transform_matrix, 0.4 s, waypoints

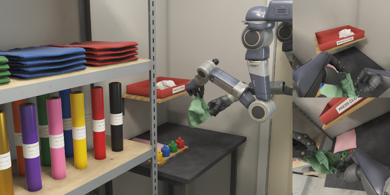R 380 31 990, -7 92 -39, 95 -7 -32, 0, tips 15 36 125, 24 50 126, 4 49 127, -9 41 57, -21 41 52. L 418 69 1086, 0 -53 -85, -99 13 -9, 0, tips 15 -38 125, 25 -49 125, 8 -52 126, -10 -43 56, -22 -42 51. Base. Camera -461 1659 1490, 59 -77 -22, -80 -61 -2
right matrix: 0.316 0.946 -0.068 0.380 0.394 -0.065 0.917 0.031 0.863 -0.316 -0.394 0.990; gripper: 0.000; thumb: 0.015 0.036 0.125; index: 0.024 0.050 0.126; middle: 0.004 0.049 0.127; ring: -0.009 0.041 0.057; little: -0.021 0.041 0.052
left matrix: -0.160 -0.987 0.003 0.418 -0.835 0.134 -0.534 0.069 0.527 -0.088 -0.845 1.086; gripper: 0.000; thumb: 0.015 -0.038 0.125; index: 0.025 -0.049 0.125; middle: 0.008 -0.052 0.126; ring: -0.010 -0.043 0.056; little: -0.022 -0.042 0.051
base: 0.000 0.000 0.000

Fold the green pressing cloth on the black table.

right matrix: 0.179 0.980 -0.083 0.388 0.556 -0.031 0.830 0.000 0.811 -0.195 -0.551 1.025; thumb: 0.017 0.058 0.117; index: 0.021 0.040 0.122; middle: 0.005 0.038 0.121; ring: -0.010 0.042 0.057; little: -0.021 0.042 0.051
left matrix: -0.149 -0.989 -0.015 0.417 -0.801 0.129 -0.585 0.071 0.580 -0.075 -0.811 1.080; thumb: 0.017 -0.063 0.115; index: 0.021 -0.039 0.121; middle: 0.005 -0.040 0.120; little: -0.021 -0.041 0.052
